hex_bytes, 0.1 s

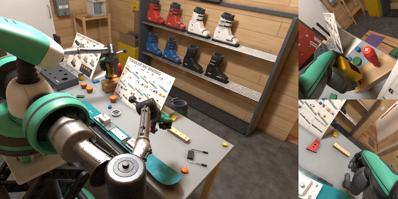R 75 641 714, 0 100 1, 70 -1 71, 7, tips 17 31 106, 18 63 107, 7 44 74, -10 40 66, -21 39 60. L -253 654 1341, -1 100 4, 52 4 -85, 50, tips 15 -13 124, 22 -79 126, 5 -78 126, -12 -71 121, -28 -77 110. Base. Camera 817, 3 55 83, 100 -5 0

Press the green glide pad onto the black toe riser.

800800800800800800EDE8008008008008008008008008008008008008008008008008008008008008003CB7FF8157FD7FF7E88017F97E58018007C68027F97D87FB800800800
